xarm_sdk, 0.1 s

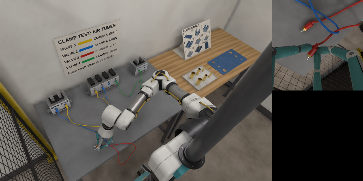R 333 182 942, -2 29 -96, -100 -7 0, 6, tips 0 -20 198, 3 2 199, -5 2 200. Base. Camera -47 306 1955, 47 -42 -78, -59 -81 8
arm.set_servo_cartesian([333.1, 182.5, 941.7, 179.9, 17.0, -85.8])
arm.set_gripper_position(30)
arm.move_thumb(0.0, -19.9, 198.5)
arm.move_index(3.2, 1.6, 199.3)
arm.move_middle(-4.7, 1.6, 200.3)
base.move(0.0, 0.0, 0.0)

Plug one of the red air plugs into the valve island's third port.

arm.set_servo_cartesian([333.2, 182.5, 945.1, 179.9, 17.0, -85.8])
arm.set_gripper_position(58)
arm.move_thumb(0.0, -10.1, 195.6)
arm.move_index(-11.1, -6.8, 192.2)
arm.move_middle(12.2, -6.8, 192.4)
base.move(0.0, -0.2, 0.0)
